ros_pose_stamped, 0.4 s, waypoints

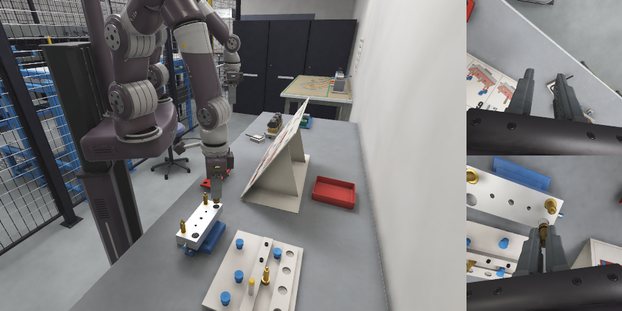R 276 -364 964, 0 0 -100, 0 100 0, 11. L 386 133 1086, 0 0 -100, 5 100 0, 30. Base. Camera 247 -892 1353, 13 88 -47, 99 -14 0
right_pose: {position: {x: 0.2759, y: -0.3643, z: 0.9638}, orientation: {x: 0.001, y: -1.000, z: -0.002, w: 0.002}}
right_gripper: {position: 0.0108}
left_pose: {position: {x: 0.3865, y: 0.1330, z: 1.0858}, orientation: {x: -0.025, y: -1.000, z: -0.001, w: 0.002}}
left_gripper: {position: 0.0296}
base: {forward: 0.0000, left: 0.0000, turn_left: 0.000}

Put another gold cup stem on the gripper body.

right_pose: {position: {x: 0.2757, y: -0.3644, z: 0.9568}, orientation: {x: 0.004, y: -1.000, z: 0.000, w: 0.002}}
right_gripper: {position: 0.0000}
left_pose: {position: {x: 0.3857, y: 0.1337, z: 1.0860}, orientation: {x: -0.025, y: -1.000, z: 0.000, w: 0.002}}
base: {forward: 0.0008, left: 0.0004, turn_left: 0.001}
